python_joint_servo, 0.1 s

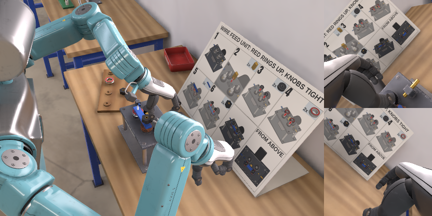R joints 73 49 -9 110 58 -114 21, 546 -368 191, 0 0 -100, 100 5 0, 33, tips 15 14 125, 15 79 126, 6 44 74. L joints 126 0 -91 91 72 -86 87, 536 -91 152, 0 -1 -100, -100 9 0, 39, tips 25 -22 124, 24 -76 125, 6 -76 125. Torso joints 146. Base. Camera 263 -729 773, 30 70 -65, 93 -38 2
right.servo_j([1.280, 0.857, -0.150, 1.917, 1.017, -1.996, 0.367])
right.gripper.move(0.033)
right.move_thumb(0.015, 0.014, 0.125)
right.move_index(0.015, 0.079, 0.126)
right.move_middle(0.006, 0.044, 0.074)
left.servo_j([2.203, 0.005, -1.585, 1.586, 1.265, -1.501, 1.517])
left.gripper.move(0.039)
left.move_thumb(0.025, -0.022, 0.124)
left.move_index(0.024, -0.076, 0.125)
left.move_middle(0.006, -0.076, 0.125)
torso.move(0.146)
base.move(0.000, 0.000, 0.000)

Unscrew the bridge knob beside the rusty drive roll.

right.servo_j([1.281, 0.857, -0.150, 1.918, 1.017, -1.997, 0.368])
right.gripper.move(0.032)
right.move_thumb(0.014, 0.014, 0.125)
right.move_index(0.015, 0.079, 0.125)
right.move_middle(0.006, 0.043, 0.075)
left.servo_j([2.207, 0.043, -1.587, 1.645, 1.267, -1.505, 1.532])
left.gripper.move(0.038)
left.move_thumb(0.016, -0.022, 0.124)
left.move_index(0.024, -0.077, 0.125)
